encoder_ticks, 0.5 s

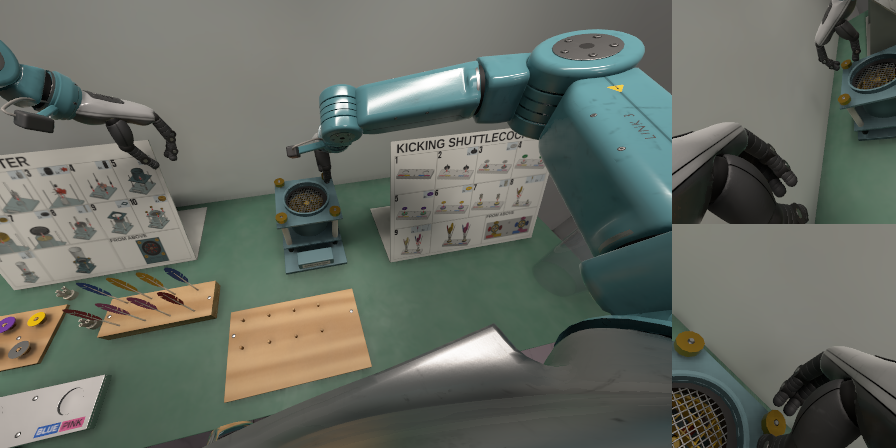R joints 108 33 -107 100 57 -69 83, 586 -143 163, 0 -1 -100, 99 -10 0, 31, tips 15 24 124, 21 70 125, 4 70 125. L joints 83 29 -45 68 77 -84 -25, 634 189 253, 0 0 -100, -59 80 0, 19, tips 15 -30 125, 21 -64 126, 4 -64 125. Torso joints 270. Base. Head -19 53. Camera 153 -24 537, 57 -20 -80, -33 -95 0
3271,2420,830,3186,2696,1265,2994,31,15,24,124,21,70,125,4,70,125,2994,2382,1538,2823,2921,1096,1768,19,15,-30,125,21,-64,126,4,-64,125,270,0,0,2048,1832,2649

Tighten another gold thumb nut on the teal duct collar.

3262,2515,843,3114,3016,1560,2230,31,16,23,124,21,70,125,4,69,125,2999,2382,1539,2825,2921,1092,1770,19,15,-30,125,21,-65,126,4,-64,125,267,0,0,2048,1834,2648
